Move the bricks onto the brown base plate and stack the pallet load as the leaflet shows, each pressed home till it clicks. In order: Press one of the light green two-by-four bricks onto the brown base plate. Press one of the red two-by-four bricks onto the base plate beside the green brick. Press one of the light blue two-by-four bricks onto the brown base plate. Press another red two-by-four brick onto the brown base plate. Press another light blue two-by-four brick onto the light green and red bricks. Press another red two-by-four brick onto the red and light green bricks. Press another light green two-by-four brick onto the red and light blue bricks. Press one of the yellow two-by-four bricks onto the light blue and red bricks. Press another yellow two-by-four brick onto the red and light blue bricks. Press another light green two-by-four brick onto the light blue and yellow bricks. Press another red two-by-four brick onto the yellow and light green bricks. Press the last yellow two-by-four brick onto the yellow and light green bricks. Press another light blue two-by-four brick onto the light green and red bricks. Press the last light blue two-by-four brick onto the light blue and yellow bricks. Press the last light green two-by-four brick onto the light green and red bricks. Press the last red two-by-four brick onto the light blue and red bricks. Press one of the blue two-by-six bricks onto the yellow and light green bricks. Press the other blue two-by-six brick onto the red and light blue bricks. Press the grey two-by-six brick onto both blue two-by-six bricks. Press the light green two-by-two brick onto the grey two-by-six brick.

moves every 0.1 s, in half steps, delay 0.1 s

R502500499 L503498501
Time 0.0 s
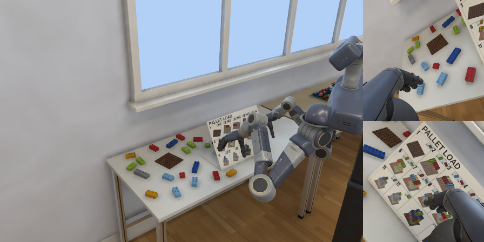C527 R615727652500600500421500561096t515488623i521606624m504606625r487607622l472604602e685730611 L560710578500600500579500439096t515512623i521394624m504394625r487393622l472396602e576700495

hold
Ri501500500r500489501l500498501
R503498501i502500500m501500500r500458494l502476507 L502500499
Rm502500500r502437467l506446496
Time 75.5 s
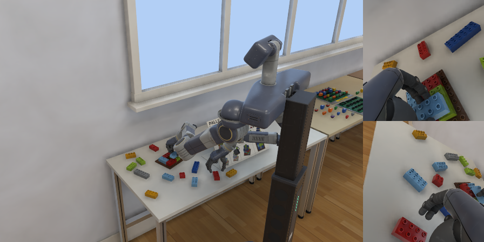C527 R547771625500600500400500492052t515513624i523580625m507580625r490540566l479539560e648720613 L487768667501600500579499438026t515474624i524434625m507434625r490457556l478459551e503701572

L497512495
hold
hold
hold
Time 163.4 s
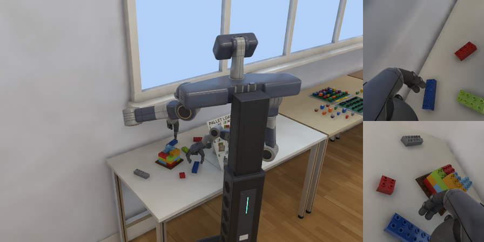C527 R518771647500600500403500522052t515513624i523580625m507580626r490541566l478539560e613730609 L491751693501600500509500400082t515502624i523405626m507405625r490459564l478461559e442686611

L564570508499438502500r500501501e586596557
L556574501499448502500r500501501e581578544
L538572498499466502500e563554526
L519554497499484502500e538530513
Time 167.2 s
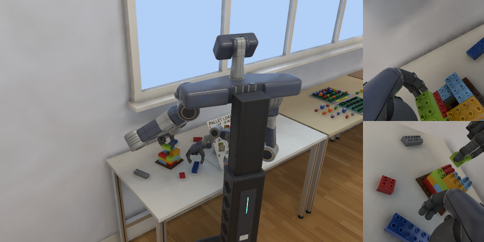C527 R518771647500600500403500522052t515513624i523580625m507580626r490541566l478539560e613730609 L476754658500600501578500437058t515491625i523419625m506419625r490459557l478459552e444697582

L503530497
L503512497
L502504499
hold
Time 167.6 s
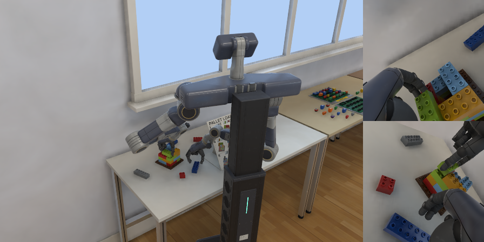C527 R518771647500600500403500522052t515513624i523580625m507580626r490541566l478539560e613730609 L476760658500600500578500437058t515491625i523419625m506419625r490458556l478459551e445698582

hold
hold
L502504501
L504508501
L504510501
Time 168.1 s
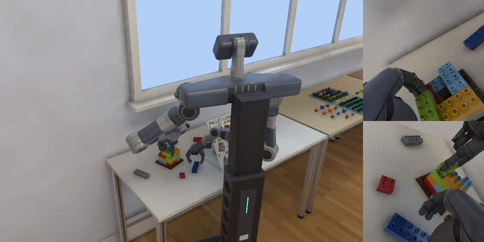C527 R518771647500600500403500522052t515513624i523580625m507580626r490541566l478539560e613730609 L476761658500600500578500437058t515491625i523419625m506419625r490458556l478459551e445699582

L502510501
L502508499
Lt501464492i499518497m500517496r500499499
hold
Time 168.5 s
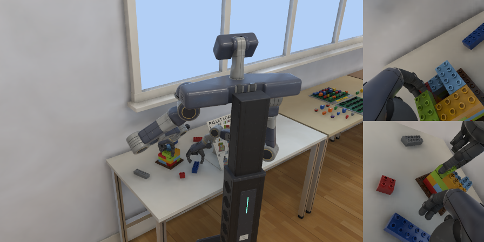C527 R518771647500600500403500522052t515513624i523580625m507580626r490541566l478539560e613730609 L476762658500600500578500437058t515491625i523419625m506419625r490458556l478459551e445699582

hold
L502502499t500481498i500509499m500509498
L502498499t500500501i500499500m500501500
Lt500501500i500498500m500499500
L502494499t500502500i500497500m500497500
L503478497t500502500i500497500m500496500
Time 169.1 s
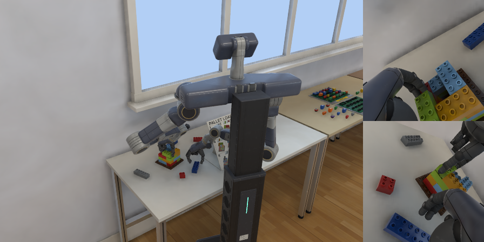C527 R518771647500600500403500522052t515513624i523580625m507580626r490541566l478539560e613730609 L476762658500600500578500437062t515494624i523417625m506417625r490457556l478459551e445699583

L501464498t500506500i500493500m500492500r500502502l500501502
L492470506t500509500i500489500m500489500r500503504l500501504
L481484515t500506500r500502506l500501503e490486507
L467494528l501501505
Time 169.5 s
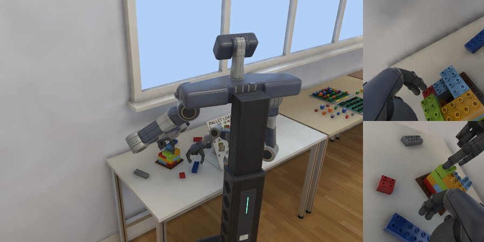C527 R518771647500600500403500522052t515513624i523580625m507580626r490541566l478539560e613730609 L474756659500600500578500437080t514502624i523407625m506407625r490460559l478460554e444697583

L459502536r500500502
L470508527t501499500r500500502l501501504
L487514511r500500502l500500502
L498520501r500500502
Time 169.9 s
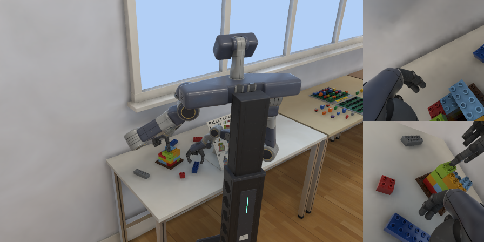C527 R518771647500600500403500522052t515513624i523580625m507580626r490541566l478539560e613730609 L467758666500600500578499437083t515502624i523405625m506405625r490460563l479461559e443696584

L502524499r500500502
L503530497r500500502
L504536495
L504536495t501496501
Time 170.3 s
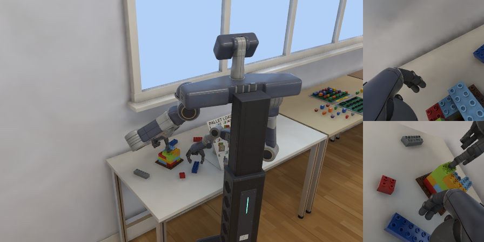C527 R518771647500600500403500522052t515513624i523580625m507580626r490541566l478539560e613730609 L467760666502600500578498437085t514504624i523405625m506405625r490460566l479461559e443696584

Lt501495501
L507532491t502494501
hold
L505526491t503493501
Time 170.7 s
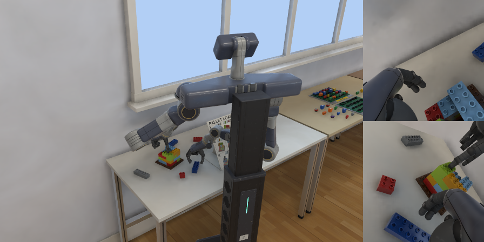C527 R518771647500600500403500522052t515513624i523580625m507580626r490541566l478539560e613730609 L467760666504600499577496437085t513505624i523405625m506405625r490460566l479461559e443696584

L504506493t503494502e501502502
L504482495t503494502e497494503
L502466499506500510500e496492501
L503458497t500501500e494490500
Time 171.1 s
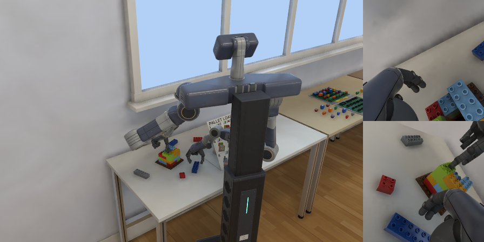C527 R518771647500600500403500522052t515513624i523580625m507580626r490541566l478539560e613730609 L467759666503600498577497437080t516499625i523405625m506405625r490460566l479461559e443696584

L503462497t499503499e493490502
L502468499t499504499
L502482499
hold
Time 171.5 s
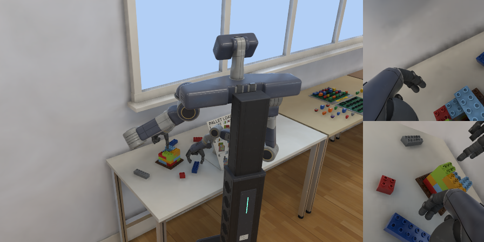C527 R518771647500600500403500522052t515513624i523580625m507580626r490541566l478539560e613730609 L467750666500600500577500437082t516501625i523405625m506405625r490460566l479461559e441693585

hold
L502498499
L508498502500502500500t499496500i500505500m500505500
L527496524500510500500t499489500i500512500m500512500
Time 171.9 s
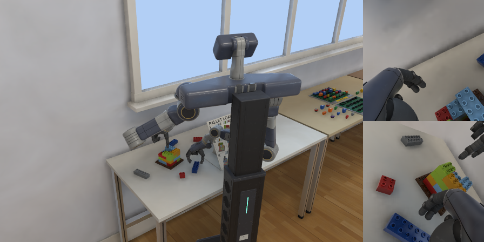C527 R518771647500600500403500522052t515513624i523580625m507580626r490541566l478539560e613730609 L467750666500600500577500436080t515501625i523406625m506406625r490460566l479461559e441693585

L549498547500518500500t500489500i500512500m500512500
L565502564500526500500t500490500i500505500m500505500e510508575
L573508572502530501500t500497500i500504500m500504500e516504585
L578514578502532501500t500497500m500503500e523504588
